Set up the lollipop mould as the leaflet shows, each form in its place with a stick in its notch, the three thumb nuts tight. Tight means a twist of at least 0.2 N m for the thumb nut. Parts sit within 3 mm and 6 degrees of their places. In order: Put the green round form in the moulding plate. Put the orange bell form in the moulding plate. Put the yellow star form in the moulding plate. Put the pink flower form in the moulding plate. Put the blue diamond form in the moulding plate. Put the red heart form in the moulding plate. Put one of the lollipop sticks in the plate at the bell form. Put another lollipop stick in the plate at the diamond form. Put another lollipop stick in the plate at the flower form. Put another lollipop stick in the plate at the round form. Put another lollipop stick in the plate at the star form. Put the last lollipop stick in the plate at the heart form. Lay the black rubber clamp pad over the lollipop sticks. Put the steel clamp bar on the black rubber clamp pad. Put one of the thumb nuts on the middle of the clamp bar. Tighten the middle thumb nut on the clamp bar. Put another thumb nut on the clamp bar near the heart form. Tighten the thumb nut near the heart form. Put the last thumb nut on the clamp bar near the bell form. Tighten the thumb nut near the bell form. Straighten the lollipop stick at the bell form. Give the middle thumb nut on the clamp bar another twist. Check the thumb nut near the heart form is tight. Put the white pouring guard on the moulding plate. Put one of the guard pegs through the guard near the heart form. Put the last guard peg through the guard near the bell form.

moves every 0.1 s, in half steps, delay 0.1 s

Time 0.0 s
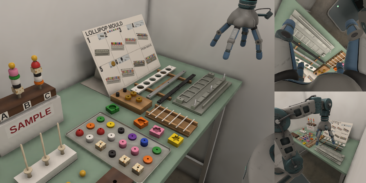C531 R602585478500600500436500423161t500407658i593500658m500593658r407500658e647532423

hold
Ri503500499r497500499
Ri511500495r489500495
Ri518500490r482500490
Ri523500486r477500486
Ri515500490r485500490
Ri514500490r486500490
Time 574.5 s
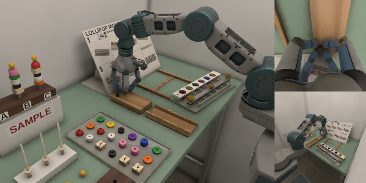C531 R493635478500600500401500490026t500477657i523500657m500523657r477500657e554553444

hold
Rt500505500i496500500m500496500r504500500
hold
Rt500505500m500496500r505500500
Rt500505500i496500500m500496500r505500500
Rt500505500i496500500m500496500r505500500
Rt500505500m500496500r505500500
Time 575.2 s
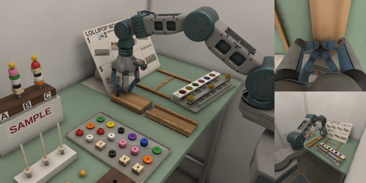C531 R493635478500600500401500490016t500483658i519500657m500518657r482500657e554553444

Rt500500499i496500501m500501500r501500500
Ri496500501m500501500
Rt500504498i498500499m500495498r505500498
Rt500509497i492500495m500488495r512500495
Rt500511496i488500492m500485493r515500492
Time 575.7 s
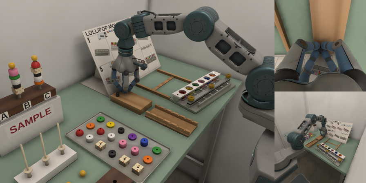C531 R493635478500600500401500490011t500486657i515500658m500516657r485500658e554553444

Rr514500493
hold
R499498499i489500494
R500494497
R500488497
R500482500
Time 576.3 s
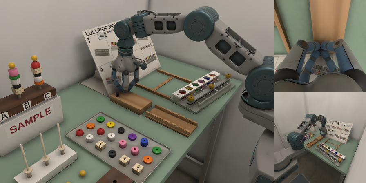C531 R493634478500600500401500490010t500487657i515500657m500516657r485500658e555552444

R500478500
R500476500
R500470500
R500466500
R503464500
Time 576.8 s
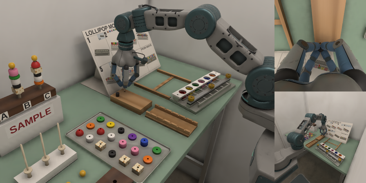C531 R493627478500600500401500490010t500487657i515500657m500516657r485500658e555550443

R508466500
R518470499500502500500t500510495i490500495m501486493
R531478496
R544484495500502500500e541464500
R554490494500504500500
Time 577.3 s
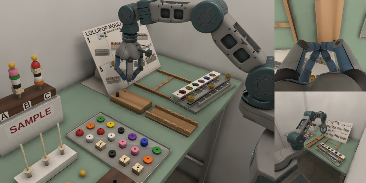C531 R498620477500600500400500491010t500487657i515500657m500516657r485500658e559545442

R564492493m501485492r514500492
R567492490499504499500m501486493r513500493
R568492489499504499500t500511494i489500494m501484492r515500492
R571494489499504499500t500512493i487501493m501483491r517500491
R573496491499504499500t500513492i485501492m501481489r519501489
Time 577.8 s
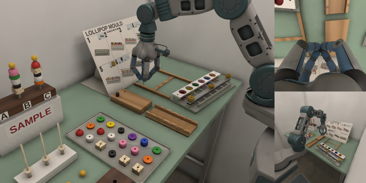C531 R517618475500600500400500495010t500488657i515500657m500516657r486500657e577532440

R571500492500504500500t500513493m501481489
R567502493500504500500i486501492m501481489
R561504493499504499500t500509495i491501495m501486493r513501493
R557504494499504499500t500511495i490501495m502485492r515501492
R553504493t500510495i491501496m502486493r513501493
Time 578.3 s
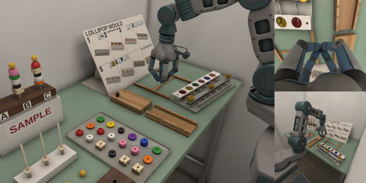C531 R533619473500600501400500498010t500487657i515500657m500516657r486500657e589526438

R550504492499504499500i491501496m502486493r513501493
R546504494i491501496m502486493r513501493
R540506496i491501496m502486493r513501493
R534506496500502500500i491501496m502486493r513501493
R527508497i491501496m502486493r513501493
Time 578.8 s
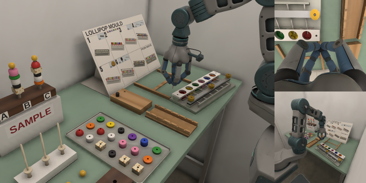C531 R546620472500600500400500500010t500487657i515500657m500516657r486500657e599522436

R521512497i491501496m502486493r513501493
R514518498499500499500i491501496m502486493r513501494
R507518499i491501496m502486493r513501494
R504514499i491501495m502486492r513501493
R504510499i491501496m502486493r513501493
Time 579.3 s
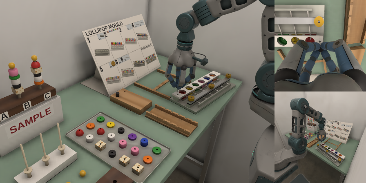C531 R550624471500600500400500501010t500487657i515500657m500516657r486500658e601522436

R503506500i491501496m502485493r513501493
Ri491501496m502485493r513501493
Ri491501495m502485492r513501493
R500500500t501510495i491501495m502485492r513501493
Ri491501495m502485492r513501493
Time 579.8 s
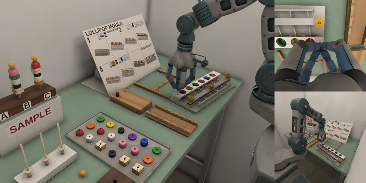C531 R550625471500600500400500501010t500487657i515500657m500516658r486500658e601522436

R500502500i491501495m502485492r513501493
R503504500i491501495m503485492r513501493
R503508500i491501495m503485492r513501493
R501508501i491501495m503485492r513501493
R501508501i491501495m503485492r513501493
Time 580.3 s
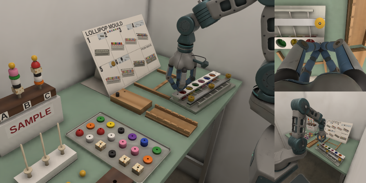C531 R550627471500600500400500501010t500487657i515500657m500516657r486500658e600522436

R501508499m503485492r512501493
R501510499t501510494i491501496m503485492r512501493
R500510500t501510495i491501496m503485492r512501494
R500508500t501510495i491501496m503485492r512501494
R500506500t501510495i491501496m503485492r512501494
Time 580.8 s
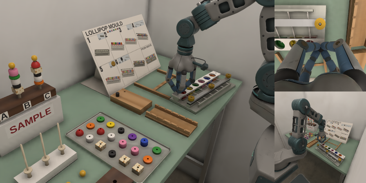C531 R551629471500600500400500501010t500487657i515500657m500516657r486500657e599523437

R500504500t501510495i491501496m503485492r512501494
Rt501510495i491501496m503485492r512501494
Rt501510495m503485492r512501494
Rt501510495i491501495m503485492r512501494
Rt501510495i491501495m503485492r512501494
R500502500t501510495i491501495m503485492r512501494
